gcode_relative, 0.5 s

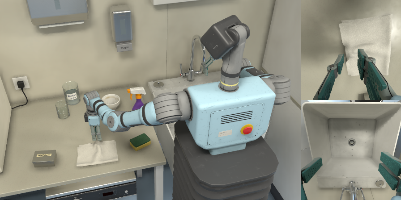R 553 -212 1126, 0 0 -100, 0 100 0, 120. L 442 462 932, 0 1 -100, -98 18 0, 32. Camera -833 472 2077, 78 -18 -60, -24 -97 -2

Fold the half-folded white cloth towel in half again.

T2 G91 G1 X-17.4 Y-20.7 Z-0.9 A-0.1 B0.3 C-20.1 S31.7
